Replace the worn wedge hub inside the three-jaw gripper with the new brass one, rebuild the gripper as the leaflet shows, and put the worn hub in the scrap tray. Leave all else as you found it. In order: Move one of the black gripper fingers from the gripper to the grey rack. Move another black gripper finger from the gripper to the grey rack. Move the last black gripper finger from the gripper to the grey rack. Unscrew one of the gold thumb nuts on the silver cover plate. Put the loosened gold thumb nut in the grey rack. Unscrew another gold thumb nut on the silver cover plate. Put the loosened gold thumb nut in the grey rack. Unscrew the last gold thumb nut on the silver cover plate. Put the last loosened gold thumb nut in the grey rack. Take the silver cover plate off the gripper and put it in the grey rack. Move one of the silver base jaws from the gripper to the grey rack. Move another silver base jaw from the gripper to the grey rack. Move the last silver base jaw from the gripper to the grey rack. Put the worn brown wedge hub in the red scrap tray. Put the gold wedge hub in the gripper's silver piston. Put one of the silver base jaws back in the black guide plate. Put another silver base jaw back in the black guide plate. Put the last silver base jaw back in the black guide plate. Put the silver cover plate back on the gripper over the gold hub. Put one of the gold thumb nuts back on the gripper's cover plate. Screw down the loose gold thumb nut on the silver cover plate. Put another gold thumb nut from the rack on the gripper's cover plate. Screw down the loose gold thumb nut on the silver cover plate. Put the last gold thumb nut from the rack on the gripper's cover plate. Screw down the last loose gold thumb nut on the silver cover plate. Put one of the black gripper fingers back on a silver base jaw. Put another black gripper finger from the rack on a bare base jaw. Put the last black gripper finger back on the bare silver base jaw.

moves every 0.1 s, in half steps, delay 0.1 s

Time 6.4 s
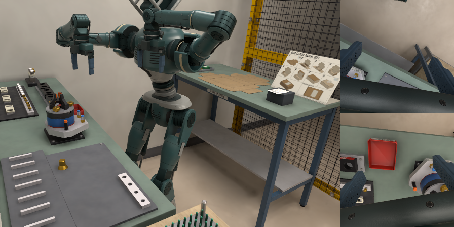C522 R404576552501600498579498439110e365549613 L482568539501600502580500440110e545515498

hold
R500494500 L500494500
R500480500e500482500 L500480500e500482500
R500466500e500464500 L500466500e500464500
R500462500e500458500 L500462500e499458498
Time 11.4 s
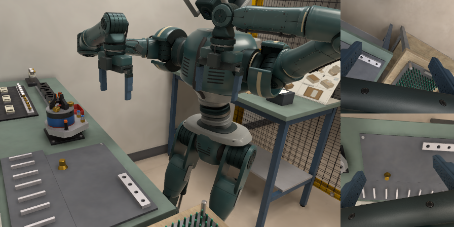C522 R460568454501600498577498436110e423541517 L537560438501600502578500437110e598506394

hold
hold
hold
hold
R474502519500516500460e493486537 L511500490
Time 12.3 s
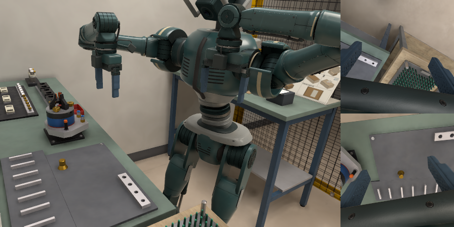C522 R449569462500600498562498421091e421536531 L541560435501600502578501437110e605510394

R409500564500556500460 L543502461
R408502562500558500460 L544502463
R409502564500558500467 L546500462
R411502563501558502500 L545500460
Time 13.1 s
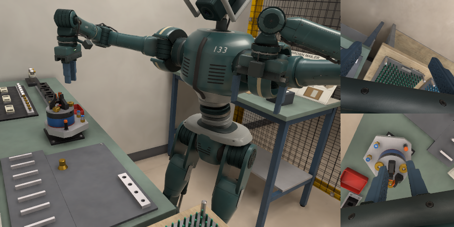C522 R408570491499600498481498402031e426539563 L561560418501600502578501437110e630528399

R466540525501536502500 L522498481
R483526510501522502500 L513500489
L505500496
R500502500
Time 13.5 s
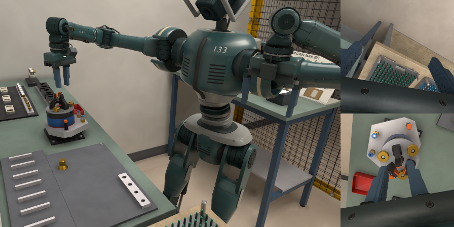C522 R399577498499600498456498410031e428541567 L566560414501600502578501437110e635532401

L500500500
R500504500
R498518501
R495538503
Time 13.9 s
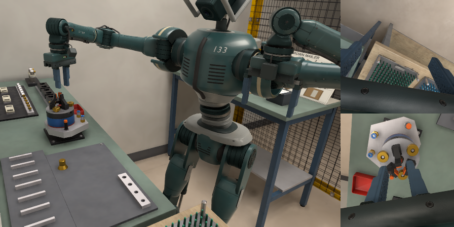C522 R399578498499600498456498410031e428541567 L566560414501600502578500437110e635532401

R495558503
R498566501
R501554502
R499534503
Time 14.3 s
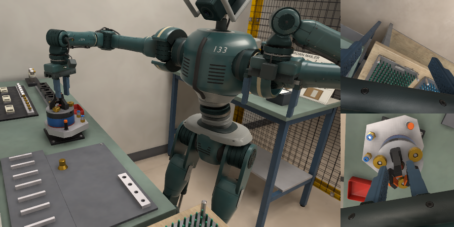C522 R398590499499600499456498410031e429543569 L566560414501600502578500437110e635532401

R499516503
R500504500
hold
hold
R500500500502500499470
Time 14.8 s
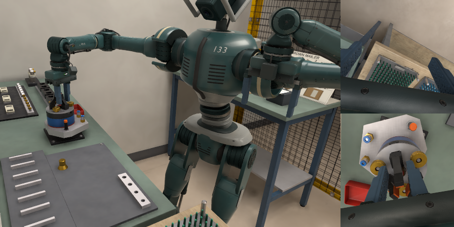C522 R398594499498600498456498410031e429544569 L566560414501600502578500437110e635532401

hold
R500500500500500500500
hold
hold
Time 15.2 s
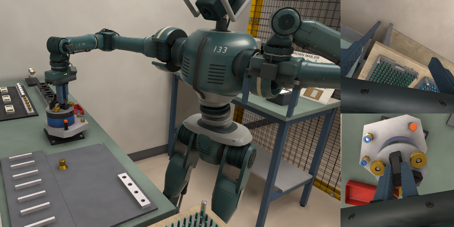C522 R398594499499600499456499410012e429544569 L566560414501600502578500437110e635532401

hold
R500498500
R500484500
R500468500
R505454496e497486495
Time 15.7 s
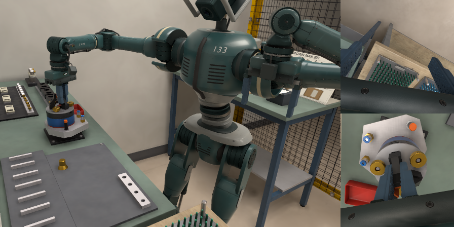C522 R398593499499600499456499410012e429544569 L566560414501600502578500437110e635532401

R510450489
R525470468
R542496449
R555520434
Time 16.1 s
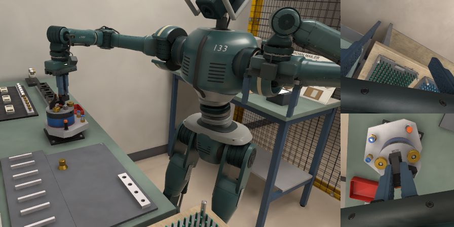C522 R401584496499600499456498410012e427542566 L566560414501600502578500437110e635531402

R563536428e483500451 Le501500502
R566542426
R565538427
R564540425
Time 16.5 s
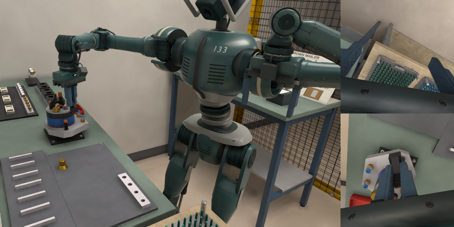C522 R414591480498600499456499410012e423542555 L566560414501600502578500437110e635531402

R561540424
R561542424
R562544426
R562542426
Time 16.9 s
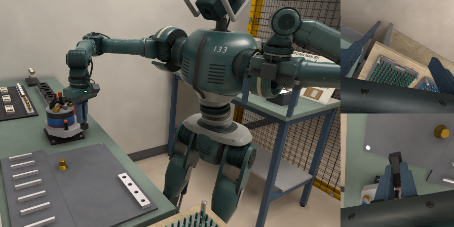C522 R428600464499600499456499410012e421546539 L566560414501600502578500437110e635531402

R562542426e507514417
R560544427
R556546431
R547554446
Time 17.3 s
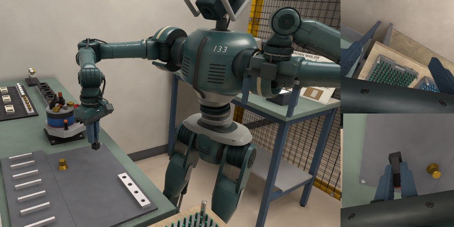C522 R441609447499600499456499410012e422550519 L566560414501600502578500437110e635531402

R535558463
R518548482
R505534496
R498518501
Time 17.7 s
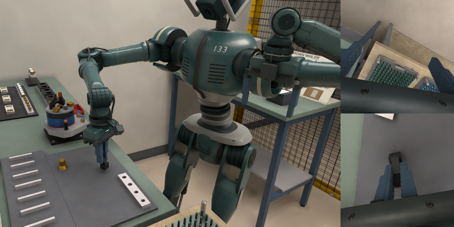C522 R449621439499600499456499410012e426556509 L566560414501600502578500437110e635531402

hold
hold
hold
R498502501500500500519
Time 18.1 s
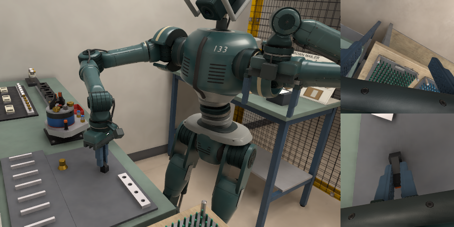C522 R449623439499600499456498410012e426557509 L566560414501600502578500437110e635531402

hold
hold
hold
R500494500
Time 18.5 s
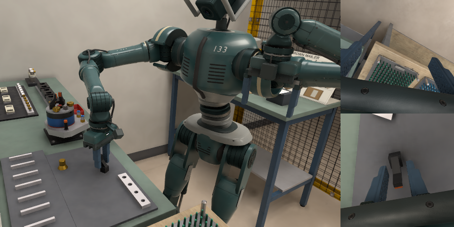C522 R449624439499600499456498410031e426557509 L566560414501600502578500437110e635531402

R501478502
R499458503
R495438507500508500500
R485428516500520500500
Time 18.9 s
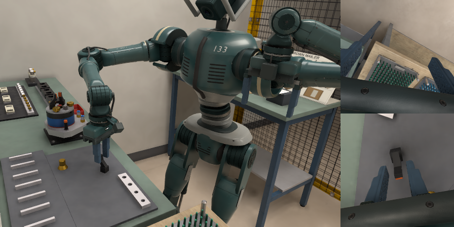C522 R449617439499600499455498411031e426555510 L566560414501600502578500437110e635531402

R466430534500534500500
R447438552502548499500
R436450564502560499500
R433460568500566500500
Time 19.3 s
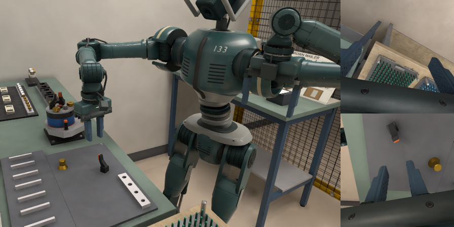C522 R440602448499600499430499428031e422548519 L566560414501600502578500437110e635531402

R431466569500570500500
R432468571500572500500e498482579
R430470571502574499500e502482577
R427466573502576499500e508486572
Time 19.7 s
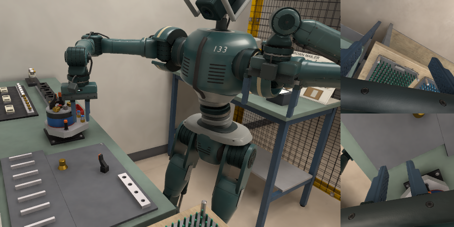C522 R425595465499600500403498475031e421545537 L566560414501600502578501437110e635531402

R426464571502576499500e510488566
R427462569501576502500
R429464570501574502500
R430468571500570500500
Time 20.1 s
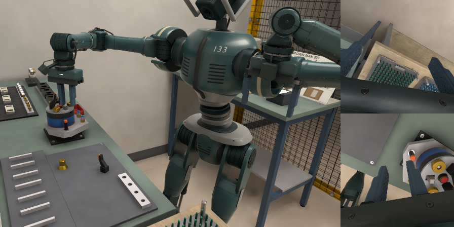C522 R409587481499600501405499533031e423542552 L566560414501600502578500437110e635531402

R429472570500566500500
R430478567503560501500
R443494556503552501500
R460516541500544500500
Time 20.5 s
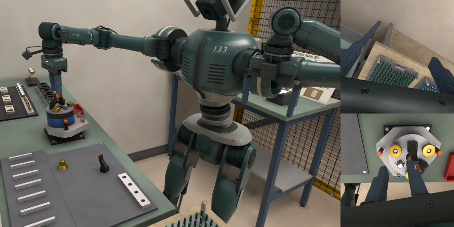C522 R395581497500600502432499573031e426541561 L566560414501600502578500437110e635531402

R477544522500526500500
R493560508
R498552501
R500534500
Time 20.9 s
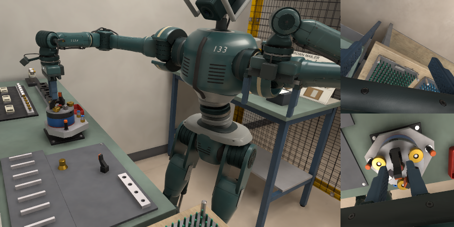C522 R391591501500600502445499583031e427543565 L566560414501600502578500437110e635531402

R502518499
hold
R500500500
hold
R500498500500500500470
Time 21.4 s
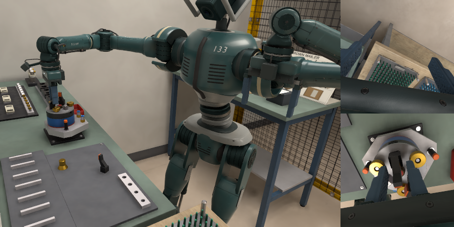C522 R391594501500600502444499583031e427544565 L566560414501600502578500437110e635531402

hold
hold
hold
hold
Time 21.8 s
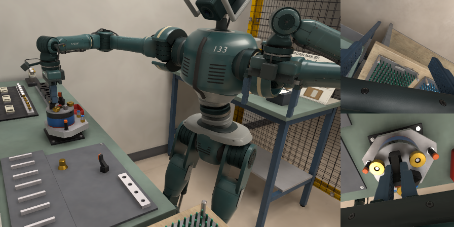C522 R391594501500600502444499583012e427544565 L566560414501600502578500437110e635531402

hold
R500498500
R500486500
R501470497
R505456496
R509456487
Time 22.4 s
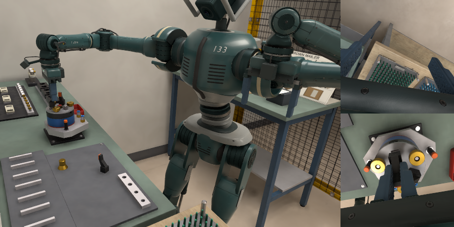C522 R391591501500600502444499583012e427543565 L566560414501600502578500437110e635531402

R521472465
R533496444e488492466
R542518426e486494453
R547534417
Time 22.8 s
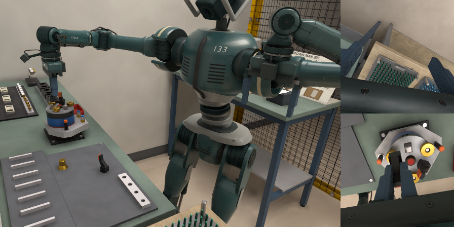C522 R396585494500600502444499583012e425542560 L566559414501600502578500437110e635531402

R549540417
R549540418
R549542418
R549542417
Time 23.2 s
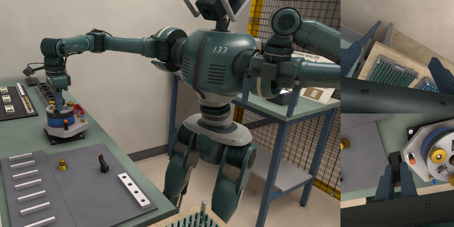C522 R407593475500600502444498583012e422543547 L566560414501600502578500437110e635531402

R549540417
R550540416
R547540417
R545540418
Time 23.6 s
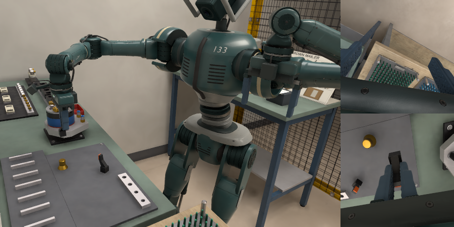C522 R418602457500600502444498583012e421547530 L566560414501600502578500437110e635531402

R542544422
R539552428e519518429
R532560442
R524562457
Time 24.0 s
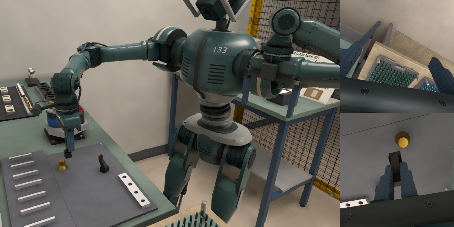C522 R427613440500600502445498583012e424552512 L566560414501600502578500437110e635531402

R514550478
R505532493
R499516498
R500508500
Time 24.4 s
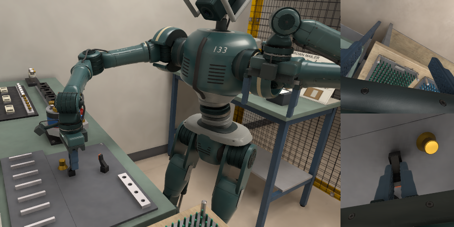C522 R431623434500600502444498583012e427557506 L566560414501600502578500437110e635531402

hold
hold
R499500498500500500500
hold
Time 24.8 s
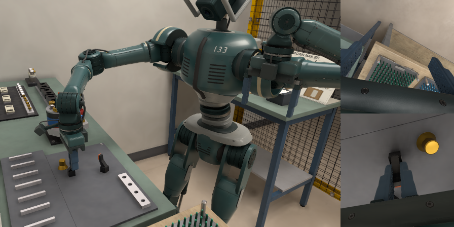C522 R431623434500600502445498583012e427557505 L566560414501600502578500437110e635531402

hold
hold
R499502503500500500519
hold
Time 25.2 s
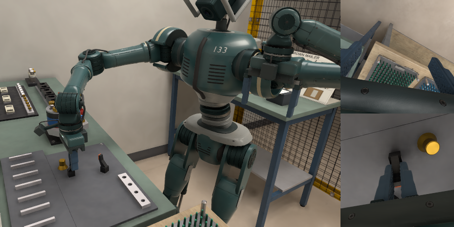C522 R431623433500600502445498583012e427557505 L566560414501600502578500437110e635531402

R500500500
hold
hold
R500482500
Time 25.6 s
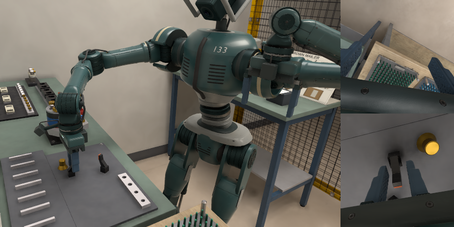C522 R431623434500600502445498583031e427557505 L566560414501600502578500437110e635531402

R499462498
R500440500500498500500
R499424503500496500500
R490424525500488500500
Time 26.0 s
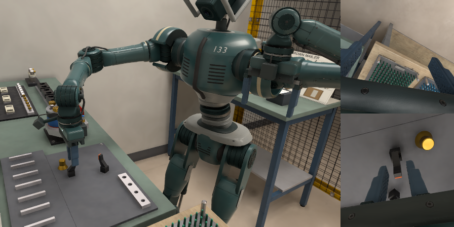C522 R431616433500600502444498583031e427553506 L566560414501600502578500437110e635531402

R475438554500480500500
R464450577500472500500
R460458584500468500500
R458464587502466499500
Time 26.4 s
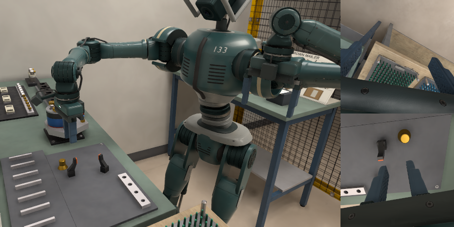C522 R426601444499600501433498574031e423547517 L566560414501600502578500437110e635531402

R454468593502464499500
R455470595500462500500
R458468593500462500500
R459466591502460499500
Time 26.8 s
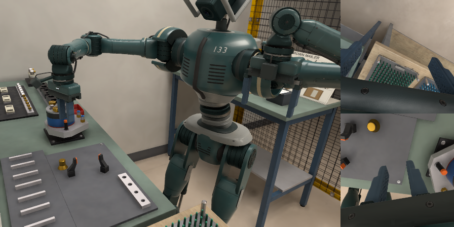C522 R417595461499600501417498556031e421544537 L566560414501600502578501437110e635531402

R459468591502460499500 L500500500
R458468592502462499500
R457466594502462499500
R457468594500464500500
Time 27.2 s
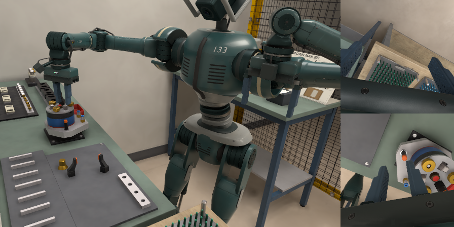C522 R406586484499600501403498526031e423542555 L566560414501600502578501437110e635531402

R458474593500468500500
R465494579502472499500
R471514559500476500500
R483538533500484500500
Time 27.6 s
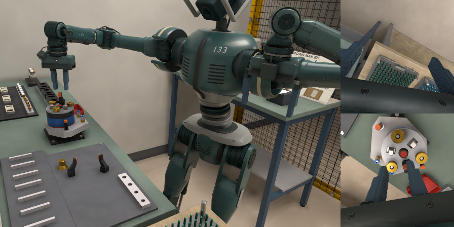C522 R396581503499600500400499501031e429542569 L566560414501600502578500437110e635531402

R492556511
R498554501
R498540501
R498520501501500502500
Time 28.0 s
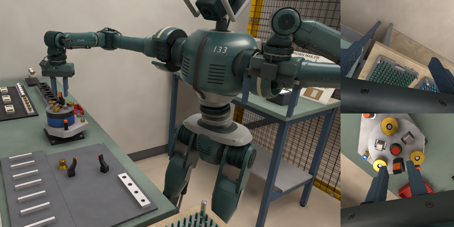C522 R394591508499600500400499494031e431544572 L566560414501600502578500437110e635531402

hold
hold
R500500500500500500470
hold
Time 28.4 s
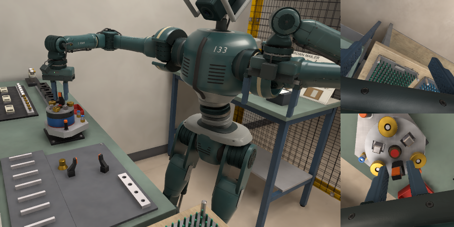C522 R393594508498600501400498494031e431544573 L566560414501600502578500437110e635531402

hold
hold
hold
hold
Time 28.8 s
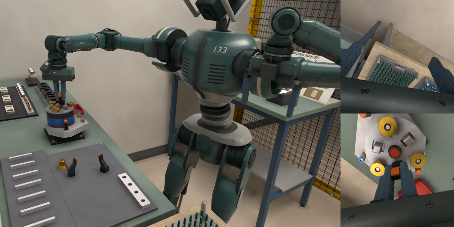C522 R393594508498600501400498494012e431544573 L566560414501600502578500437110e635531402

hold
R501488497
R501472497
R505456496
R509452491
